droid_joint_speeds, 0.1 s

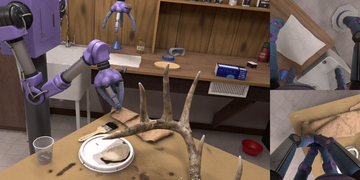R joints 12 -1 123 45 -145 138, 559 -305 55, 38 -18 -90, 0 -98 20, 2, tips 0 -13 179, 8 -5 181, 16 8 182, 2 8 177. L joints 0 139 117 -68 83 -96, 444 405 298, 0 0 -100, 0 -100 0, 195, tips 0 110 179, 110 0 179, 0 -110 179, -110 0 179. Camera 698 -1289 583, -5 91 -41, 99 10 9

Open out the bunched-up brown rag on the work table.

[-0.21, 0.09, 0.15, 0.10, 0.24, -0.35, 1.00, 0.000, 0.000, 0.000, 0.000, 0.000, 0.000, 0.000, 0.000, 0.000, 0.000, 0.000, 0.000, 0.00, -0.02, 0.00, -0.02, 0.01, 0.00, 0.00, 0.000, 0.000, 0.000, 0.000, 0.000, 0.000, 0.000, 0.000, 0.000, 0.000, 0.000, 0.000]
